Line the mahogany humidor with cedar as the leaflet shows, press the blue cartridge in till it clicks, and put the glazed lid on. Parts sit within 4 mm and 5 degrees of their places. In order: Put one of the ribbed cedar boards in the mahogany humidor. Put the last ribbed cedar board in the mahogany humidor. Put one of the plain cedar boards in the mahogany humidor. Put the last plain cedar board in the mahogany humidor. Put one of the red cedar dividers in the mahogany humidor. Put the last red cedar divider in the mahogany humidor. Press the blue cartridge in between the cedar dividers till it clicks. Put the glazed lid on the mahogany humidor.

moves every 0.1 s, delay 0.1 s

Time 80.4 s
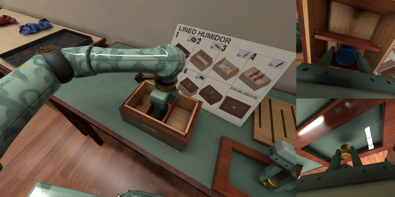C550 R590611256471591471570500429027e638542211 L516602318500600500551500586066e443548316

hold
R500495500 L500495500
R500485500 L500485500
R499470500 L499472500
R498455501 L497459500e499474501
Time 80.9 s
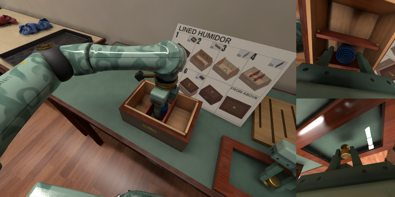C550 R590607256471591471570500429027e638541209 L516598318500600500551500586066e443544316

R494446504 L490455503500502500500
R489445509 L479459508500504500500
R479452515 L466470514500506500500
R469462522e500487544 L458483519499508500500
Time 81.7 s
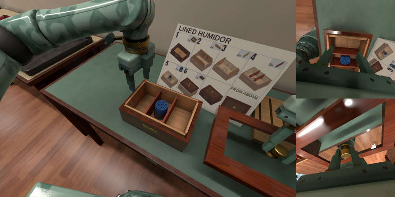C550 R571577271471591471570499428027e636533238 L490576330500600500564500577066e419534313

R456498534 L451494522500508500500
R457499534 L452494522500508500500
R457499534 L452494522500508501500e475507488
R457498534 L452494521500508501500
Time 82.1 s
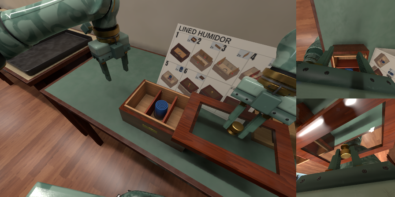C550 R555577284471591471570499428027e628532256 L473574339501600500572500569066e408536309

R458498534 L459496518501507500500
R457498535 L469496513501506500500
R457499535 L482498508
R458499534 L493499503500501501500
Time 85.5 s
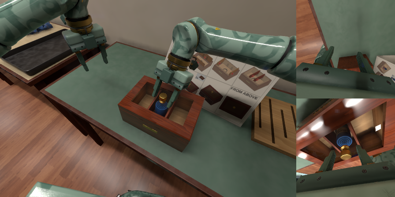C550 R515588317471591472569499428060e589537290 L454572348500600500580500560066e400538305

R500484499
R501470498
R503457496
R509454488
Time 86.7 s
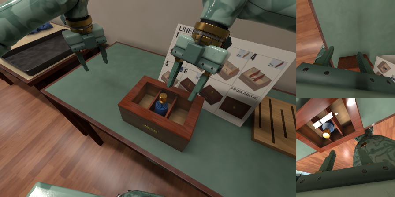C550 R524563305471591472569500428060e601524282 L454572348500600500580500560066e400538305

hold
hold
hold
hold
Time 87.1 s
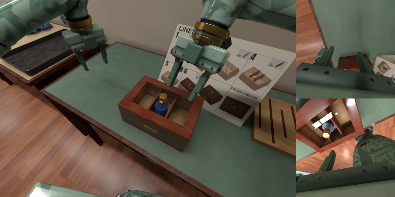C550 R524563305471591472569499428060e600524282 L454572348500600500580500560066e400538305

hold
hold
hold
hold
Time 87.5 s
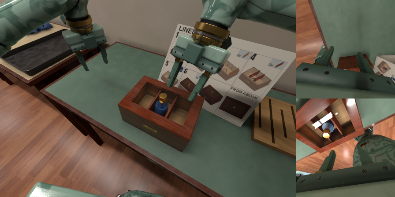C550 R524563305471591472569499428060e600524282 L454572348500600500580500560066e400538305

done
